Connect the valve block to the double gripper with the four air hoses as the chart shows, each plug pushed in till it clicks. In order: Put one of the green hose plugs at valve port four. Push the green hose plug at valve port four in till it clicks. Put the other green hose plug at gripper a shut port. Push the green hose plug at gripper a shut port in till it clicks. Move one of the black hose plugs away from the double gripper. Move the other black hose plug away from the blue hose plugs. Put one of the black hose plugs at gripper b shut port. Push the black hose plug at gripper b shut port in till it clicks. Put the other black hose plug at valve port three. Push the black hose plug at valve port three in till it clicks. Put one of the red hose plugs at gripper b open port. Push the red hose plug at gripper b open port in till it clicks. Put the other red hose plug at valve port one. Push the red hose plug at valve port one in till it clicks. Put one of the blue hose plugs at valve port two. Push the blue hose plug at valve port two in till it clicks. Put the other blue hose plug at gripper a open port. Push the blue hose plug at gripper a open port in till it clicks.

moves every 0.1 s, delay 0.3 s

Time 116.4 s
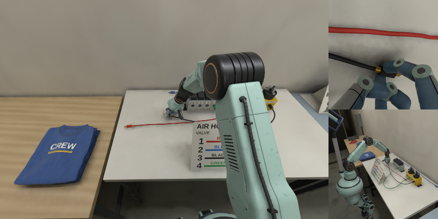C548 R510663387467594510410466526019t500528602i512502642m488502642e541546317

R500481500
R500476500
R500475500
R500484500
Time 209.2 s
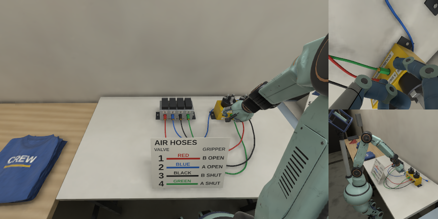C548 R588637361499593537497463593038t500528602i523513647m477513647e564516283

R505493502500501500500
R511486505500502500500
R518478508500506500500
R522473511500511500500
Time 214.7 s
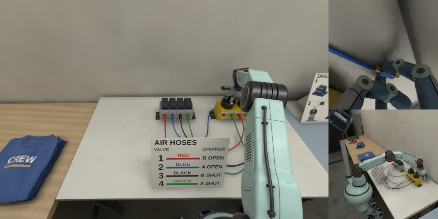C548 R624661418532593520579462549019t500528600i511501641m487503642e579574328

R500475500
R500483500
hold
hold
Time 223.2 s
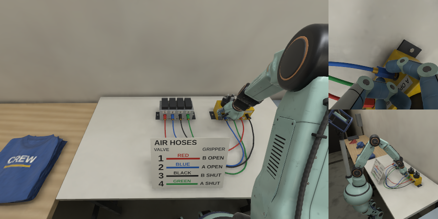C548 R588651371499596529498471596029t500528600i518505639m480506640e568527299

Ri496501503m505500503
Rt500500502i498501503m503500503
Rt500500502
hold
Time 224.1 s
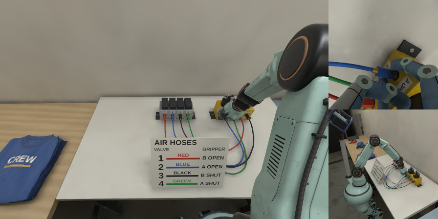C548 R588652371499595530498470595033t500528602i520511646m480511647e568527299

R503501492
hold
hold
hold
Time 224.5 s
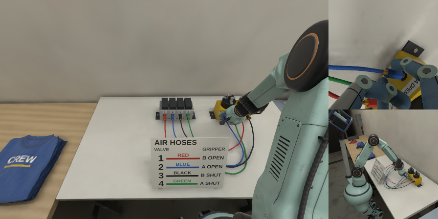C548 R589652366499593537498463593033t500528603i520511646m480511647e568525296

Ri495498500m504498501
Ri491495496m509495496
Ri491495496m509495496
Ri491495496m509495496
Ri491496495m509495495
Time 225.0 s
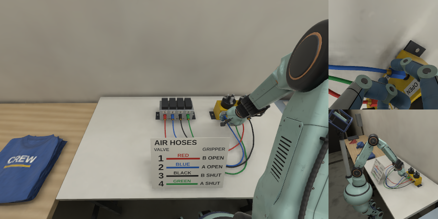C548 R589652366499593537498463593030t500528602i518510646m481510647e568525296

Ri491496495m509495495
Rt500500499i491497495m509496495
Rt500499498m509497494
R500500499m509497495
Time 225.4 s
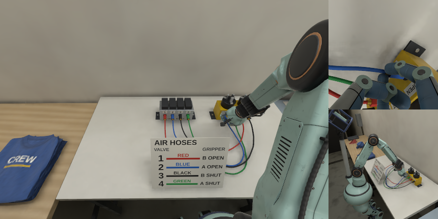C548 R589652366499593537498463593017t500528603i510505642m490505643e568525296

Rt500499498i491498495
Rt500500498
Rt500500499
hold
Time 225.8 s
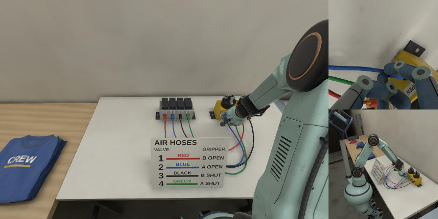C548 R589652366499593537498463593015t500527600i510504642m491504642e568525296

R499499502
R499499505
R498499507
R498498508
R500498509
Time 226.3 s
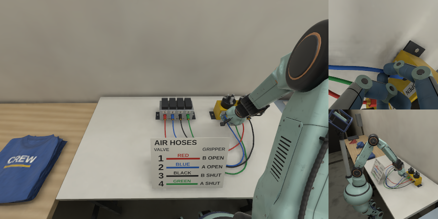C548 R589652367499593537498463593014t500527599i510503641m491502642e568525296

R501499509
R501500509t500500498
R500500509t500500499i493505499m508505498
R499499510i494506499
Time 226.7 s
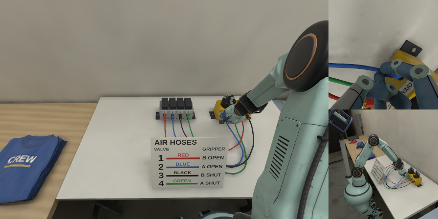C548 R588652369499593536498464593015t500527599i510497640m491497640e568526298

R499498510t500500501i494508500m505507500
R500498509t500500502i495509501m504508501
R502499509i496510501m503510502
R502500509
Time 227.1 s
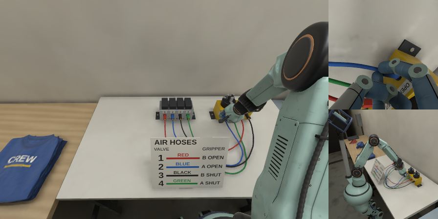C548 R588652371499593536498464593017t500527598i510494638m491493639e568526298

R502500509
R501500509
R500501506
R500500502
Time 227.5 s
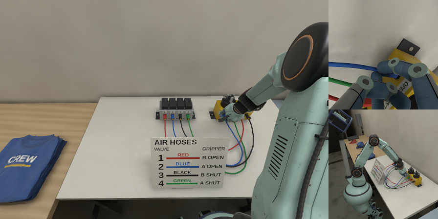C548 R588651372499593536498464593017t500527600i510495638m491494639e568527299

R500500498
R501501495
R501501494
R500500495i495502498m504502499
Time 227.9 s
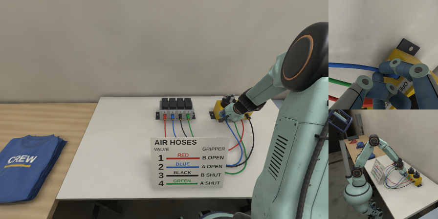C548 R588652371499593537498463593015t500528600i510498639m491497640e568526298

R500500497t500500501i494499497
Ri495498497m504499498
Rt500500498i495500498m504500499
Rt500499498i495501498m504501498
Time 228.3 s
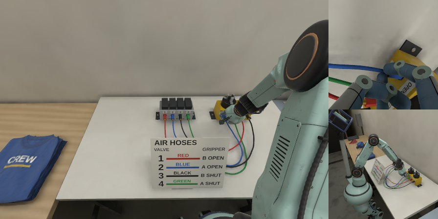C548 R588652368499593537498463593015t500527600i510504641m491503642e568525296

hold
Rt500500499i504502500m496502500
hold
Ri505501499m495501499
Rt500500501i504502499m496502499
Rt500500502i507505503m494504502
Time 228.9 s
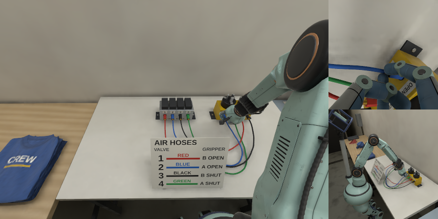C548 R588652368499593537498463593017t500527598i511505641m490505642e568525296

Ri508506504m492506504
Ri505505503
Rt500500498i503503503m495504503
Ri502502502m497502502
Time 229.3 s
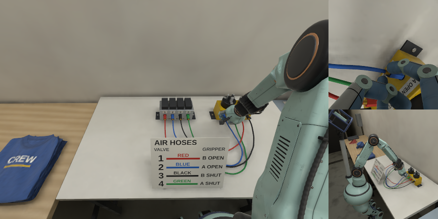C548 R588652368499593537498463593027t500527600i517509642m484508642e568525296

Ri502501502
hold
hold
R500492499
R500483497t500500501
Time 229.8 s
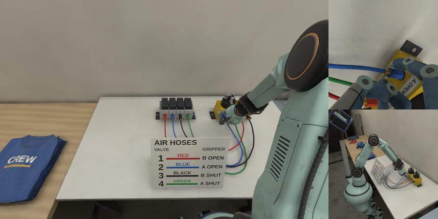C548 R588652368499593537498463593037t500527598i523513646m477513646e568525296

R500473496499500500500t500500501
R500466496497500500500t500501502
R500459495495500500500t500501502
R500459493494500500500t500501503
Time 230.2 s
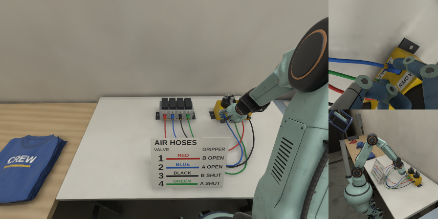C548 R588645367499593536498464593037t500527599i523513646m477513646e566522292

R500473495
R500490498498500500500
hold
hold
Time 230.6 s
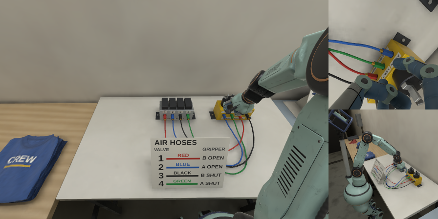C548 R589630364499595531498469595038t500529602i523513646m477513646e563516283

hold
R500500500
R500489499498500500500t500472532i502501500m497502500
R500470497496500500500t500437544i513507500m487508500
R500456494494500500500t500429536i523513500m477513500
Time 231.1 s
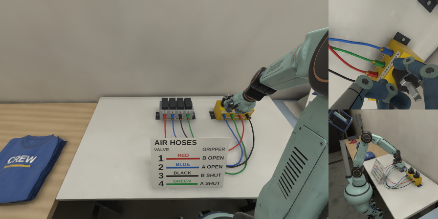C548 R589630364499595530498470595038t500529602i523513646m477513646e563516283

R500452493493501500500t500435515i530518500m470517500
R500453493493501500500t500448503i533520500m467519500
R500456494494500500500t500463501i528517500m472516500
R500461495495500500500i518510499
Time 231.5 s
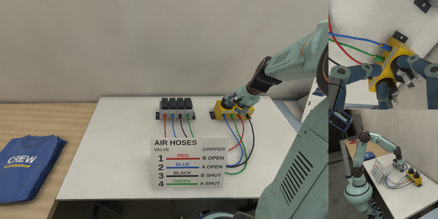C548 R589616362500597524498476597065t500466646i538521647m462522647e561513276

R500468495496500500500t500490499
R500476496497500500500t500495499
R501482497t500498499
R500489499
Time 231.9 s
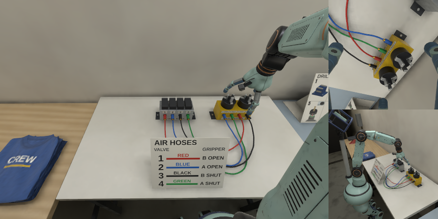C548 R589598359500599516498484599142t500421647i570541647m430540647e559511272

hold
R500499500
hold
hold
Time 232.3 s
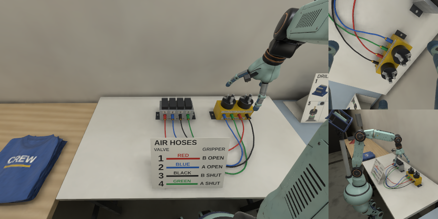C548 R589591358500599514498486599142t500418646i571541647m429541647e559511270

hold
hold
hold
hold
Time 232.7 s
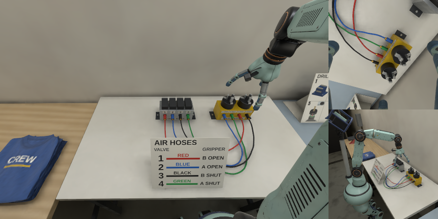C548 R589591358500599514498486599142t500418646i571541647m429541647e559511270

hold
hold
hold
hold
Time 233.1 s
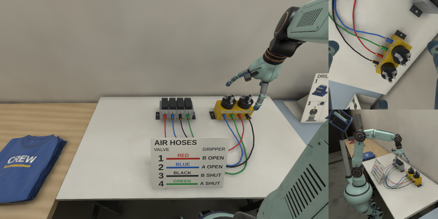C548 R589591358500599514498486599142t500418646i571541647m429541647e559511270

done
